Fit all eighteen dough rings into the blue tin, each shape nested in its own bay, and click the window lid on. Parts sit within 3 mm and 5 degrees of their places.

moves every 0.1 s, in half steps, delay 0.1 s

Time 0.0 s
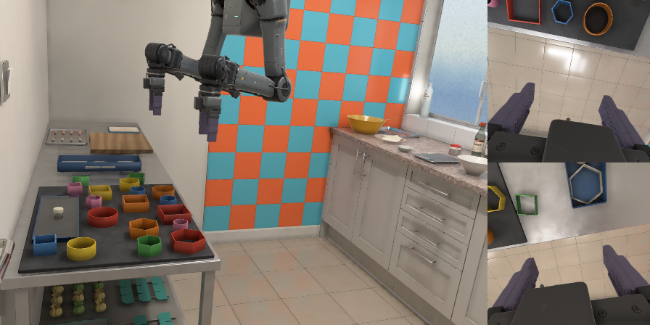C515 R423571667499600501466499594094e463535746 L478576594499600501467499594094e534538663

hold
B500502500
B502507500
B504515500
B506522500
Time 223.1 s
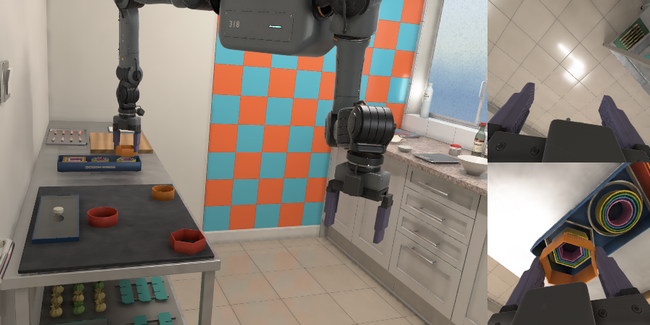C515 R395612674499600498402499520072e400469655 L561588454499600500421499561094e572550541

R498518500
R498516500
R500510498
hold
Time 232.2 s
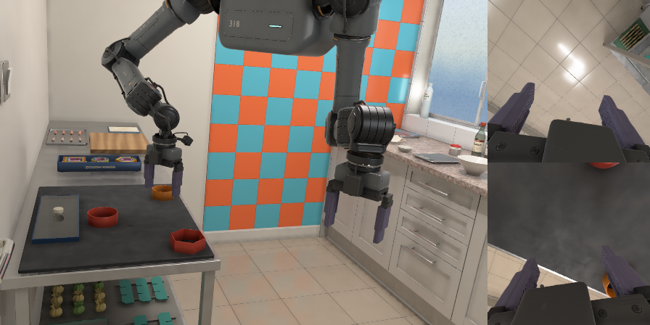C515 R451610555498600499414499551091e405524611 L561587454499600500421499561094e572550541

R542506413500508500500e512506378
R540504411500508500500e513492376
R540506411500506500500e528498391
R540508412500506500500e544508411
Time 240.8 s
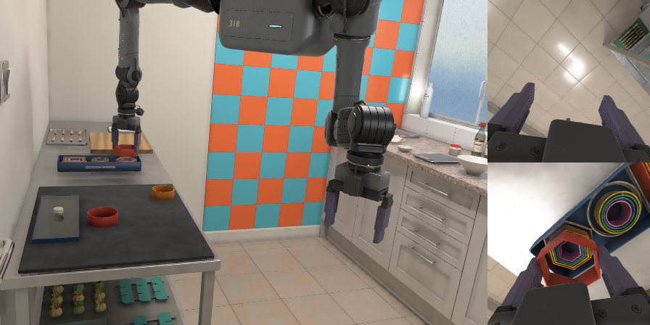C515 R395612674499600499402499519079e400469656 L561588454499600500421499561094e571550541

R500516500
R500510500
hold
hold
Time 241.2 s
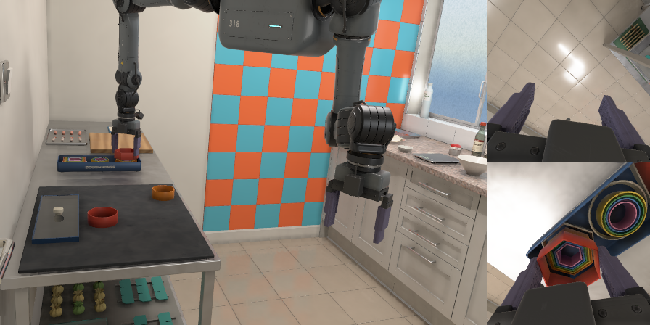C515 R395616674499600499402499519079e400473655 L561588454499600500421499561094e571550541

hold
R500502500
R502506500
R502510500
R500510502
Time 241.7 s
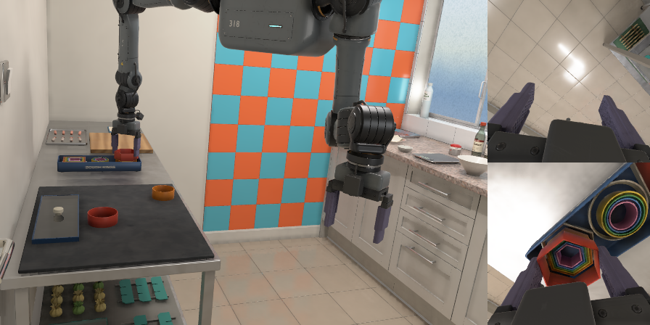C515 R395616674499600499402499519079e400474655 L561588454499600500421499561094e571550541

R500510500
R500512500
R500512500
R500510500
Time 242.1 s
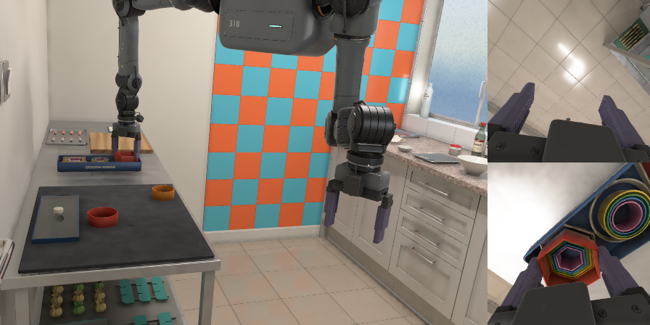C515 R395619674499600499402499519079e400476655 L561588454499600500421499561094e571550541

R500510500
R500512500
R500508500
hold
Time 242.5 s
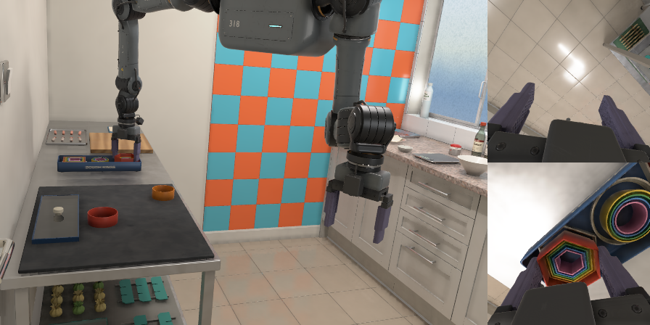C515 R395621674499600499402499519079e400479654 L561588454499600500421499561094e571550541

hold
R500502498500500500496
R500502498500500500509
R500504498
R498504500
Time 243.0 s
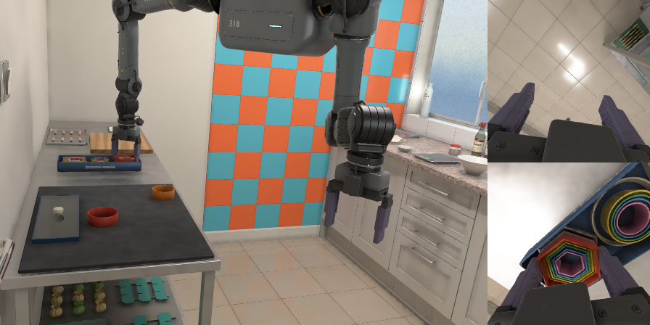C515 R395622674499600499402499519079e400480654 L561588454499600500421499561094e571550541

R500504500
R500504500
R500504500
R500504500
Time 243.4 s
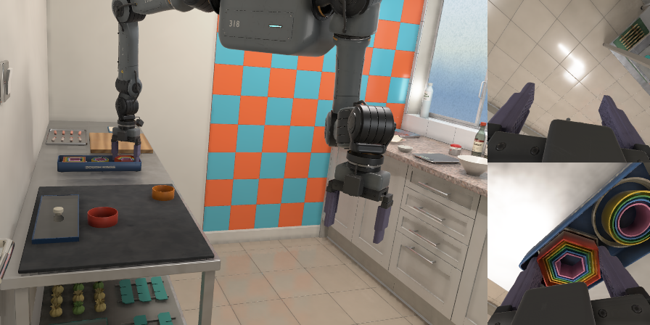C515 R395623673499600499402499519080e400481654 L561588454499600500421499561094e571550541

R498504502
R500504502
R500504500
R500504498
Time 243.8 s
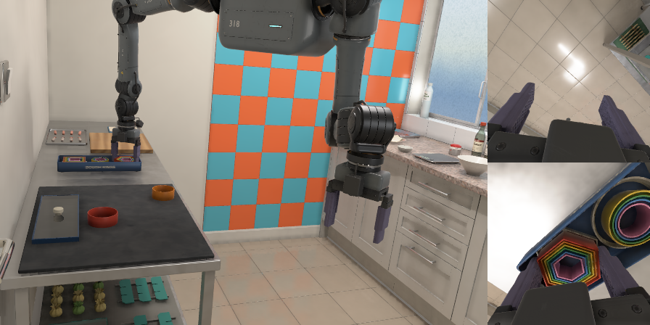C515 R395624674499600499402499519080e400482654 L561588454499600500421499561094e571550541

R500504498
hold
R500502500
hold
hold
R500500500
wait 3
R500500500500500500514
R500500500500500500504
hold
hold
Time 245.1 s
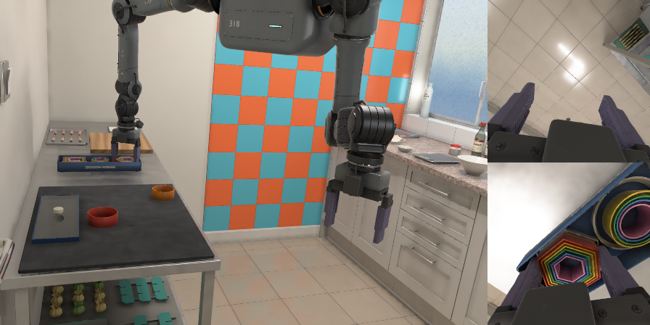C515 R395624674499600499402499519080e400482654 L561588454499600500421499561094e571550541

hold
R500500500500500500497
R502500500500500500497
hold
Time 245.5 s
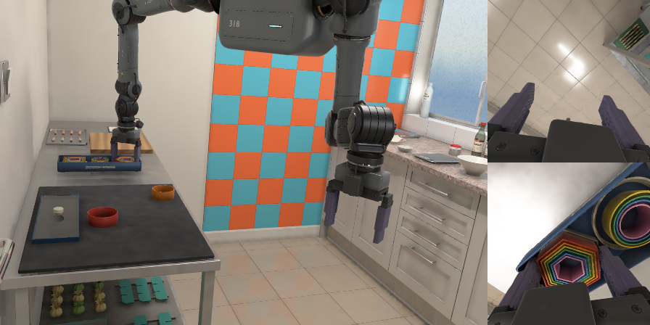C515 R395625674499600499402499519084e400482654 L561588454499600500421499561094e571550541

R500500500
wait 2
R500492500
R500480500
R500466500
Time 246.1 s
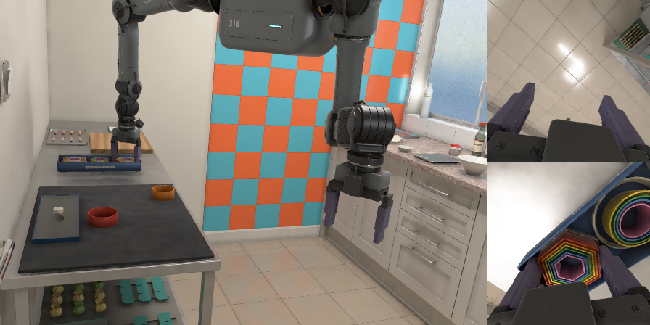C515 R395623674499600499402499519084e400481654 L561587454499600500421499561094e571550541

R500458498498500500503
R513460480
R527468459500502500500
R540478439500504500497
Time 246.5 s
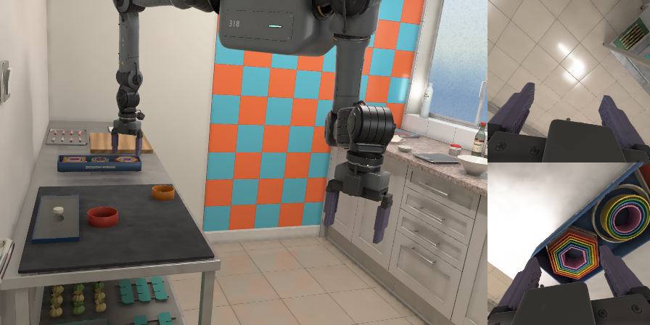C515 R397615671499600498402499519087e400473655 L561588454499600500421499561094e571550541

R547486426500504500500
R550490421
R551490419500504500500
R552492419
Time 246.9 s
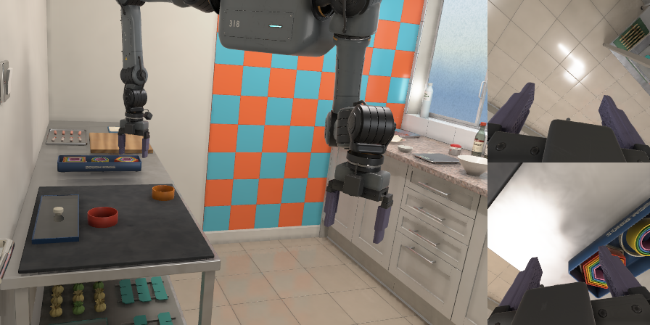C515 R407611654498600499402499522083e400467656 L561588454499600500421499561094e571550541

R553496417500504500500
R553498417500504500500
R551496417500504500500
R551498419500504498500
